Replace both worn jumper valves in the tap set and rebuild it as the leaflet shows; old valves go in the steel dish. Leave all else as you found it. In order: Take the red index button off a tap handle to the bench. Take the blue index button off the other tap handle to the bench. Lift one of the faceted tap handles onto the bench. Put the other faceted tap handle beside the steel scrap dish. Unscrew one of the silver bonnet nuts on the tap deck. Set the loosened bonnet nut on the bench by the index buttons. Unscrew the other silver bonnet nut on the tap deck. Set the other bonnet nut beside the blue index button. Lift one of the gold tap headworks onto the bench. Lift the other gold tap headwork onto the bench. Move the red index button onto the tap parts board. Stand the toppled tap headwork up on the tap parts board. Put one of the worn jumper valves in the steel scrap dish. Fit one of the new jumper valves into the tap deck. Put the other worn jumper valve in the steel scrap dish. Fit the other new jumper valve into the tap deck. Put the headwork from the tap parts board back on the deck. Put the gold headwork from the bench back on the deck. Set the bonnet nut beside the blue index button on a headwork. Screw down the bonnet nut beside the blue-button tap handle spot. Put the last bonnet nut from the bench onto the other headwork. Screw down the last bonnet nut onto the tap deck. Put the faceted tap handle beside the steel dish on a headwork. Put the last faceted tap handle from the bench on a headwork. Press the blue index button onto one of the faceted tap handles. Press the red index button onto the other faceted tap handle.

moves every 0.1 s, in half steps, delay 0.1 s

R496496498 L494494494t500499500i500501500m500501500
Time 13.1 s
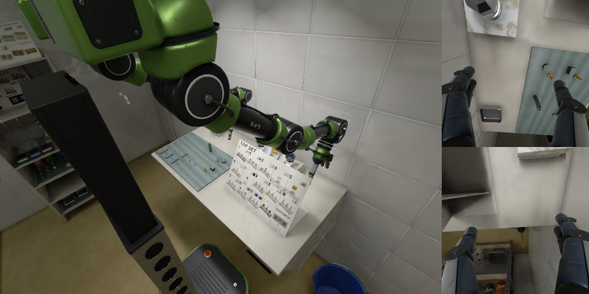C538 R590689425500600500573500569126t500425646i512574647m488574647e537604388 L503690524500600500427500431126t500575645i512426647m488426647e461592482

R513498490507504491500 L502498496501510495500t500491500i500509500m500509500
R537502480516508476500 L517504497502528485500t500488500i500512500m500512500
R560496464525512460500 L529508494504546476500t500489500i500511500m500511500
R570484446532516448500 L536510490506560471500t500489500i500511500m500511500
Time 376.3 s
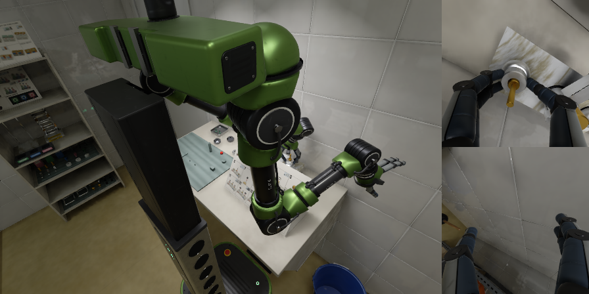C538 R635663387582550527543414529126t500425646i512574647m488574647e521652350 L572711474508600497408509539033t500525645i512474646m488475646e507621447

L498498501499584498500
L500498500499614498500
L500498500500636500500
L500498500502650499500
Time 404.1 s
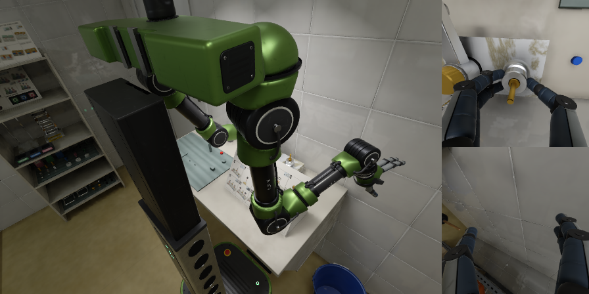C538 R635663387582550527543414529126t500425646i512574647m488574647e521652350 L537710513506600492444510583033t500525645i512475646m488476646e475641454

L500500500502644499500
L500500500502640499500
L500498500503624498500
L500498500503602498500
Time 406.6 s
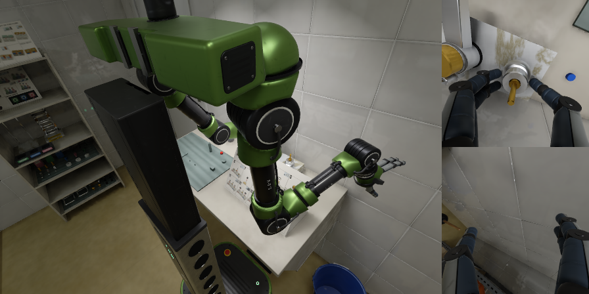C538 R635663387582550527543414529126t500425646i512574647m488574647e521652350 L537710513509599496412510547046t500532645i512469647m488469647e478639456

L497498499499464503500
hold
hold
hold
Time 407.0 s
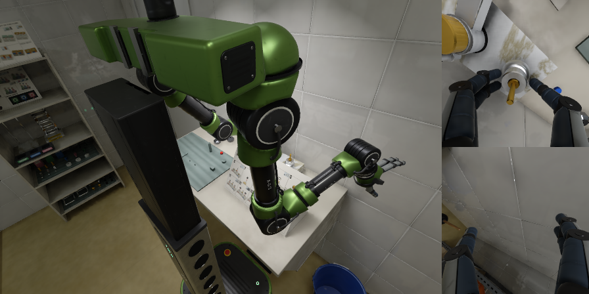C538 R635663387582550527543414529126t500425646i512574647m488574647e521652350 L537710513508600498403509521046t500532645i512469647m488469647e481637459

hold
Lt500496500i500504500m500504500
Lt500495500i500505500m500505500
Li500505500m500505500
Lt500495500i500505500m500505500
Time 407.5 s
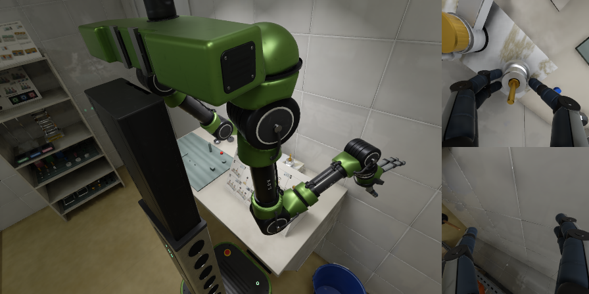C538 R635663387582550527543414529126t500425646i512574647m488574647e521652350 L537710513508600498402508520041t500530645i512471647m488471647e481636459

Lt500495500i500505500m500505500
Lt500501500i500501500m500505500
L497498499t500495499i500504499m500504499
Lt500489496i500509497m500508497
L497498499499504498500t500483494i500513496m500512496
L497498499499522498500
L498498501499546498500i500513496
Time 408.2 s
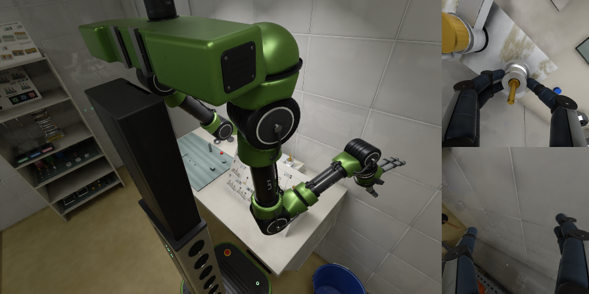C538 R635663387582550527543414529126t500425646i512574647m488574647e521652350 L537710513508600498402509520033t500525645i512475646m488475646e481636459

L500498500502578499500m500512497
L501498502502604499500t500485496
L501498502502624499500
L501498502502636499500
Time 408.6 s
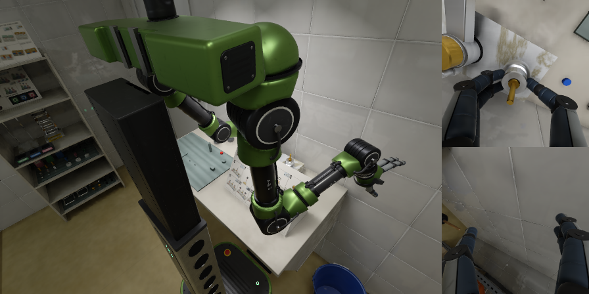C538 R635663387582550527543414529126t500425646i512574647m488574647e521652350 L537710513508600495415510551033t500525644i512475646m488476646e478639456

L501498502502640499500
L500498500502642499500
L500498500503642498500
L500498500503640498500
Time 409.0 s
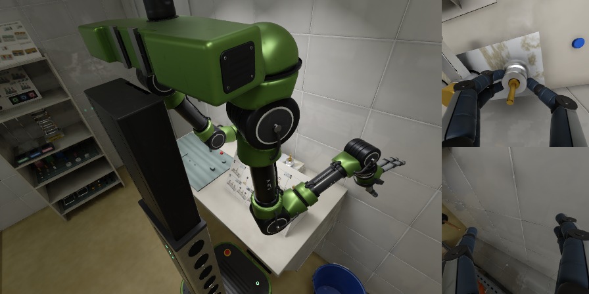C538 R635663387582550527543414529126t500425646i512574647m488574647e521652350 L537710513503599490470510595033t500525645i512475646m488476646e471644451

L500498500503624498500
L500498500503602498500
L500498500503568498500
hold
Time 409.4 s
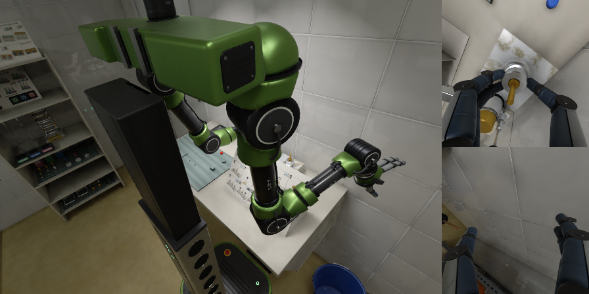C538 R635663387582550527543414529126t500425646i512574647m488574647e522652350 L538710513496600491537509592032t500525645i512475646m488476647e465646448

hold
hold
hold
hold
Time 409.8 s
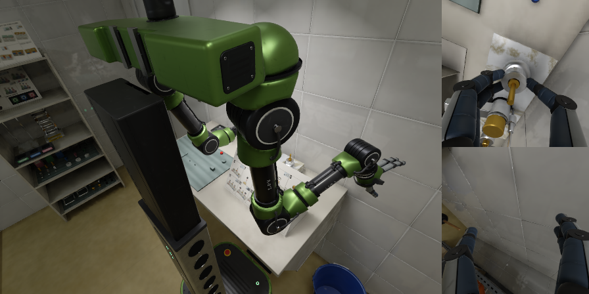C538 R635663387582550527543414529126t500425646i512574647m488574647e522652350 L538710513496600493552508585032t500525645i512475646m488475647e464647448

L498498501499494498500t500489497i500510498m500510497
L497496499499488498500t500496499i500503499m500503499
L497496499500470500500t500501500i500499500m500499500
L496498500498450501500t500502500i500498500m500498500
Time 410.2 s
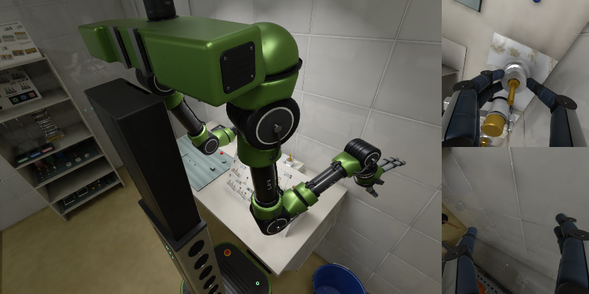C538 R635663387582550527543414529126t500425646i512574647m488574647e522652350 L538710513497600493549508587034t500525645i512474646m488474647e464647448

L496498500498422501500t500503500i500497500m500497500
L496498500498396501500t500504500i500496500m500496500
L497498499500378500500t500505500i500495500m500496500
L496498500501368502500t500505500i500497500
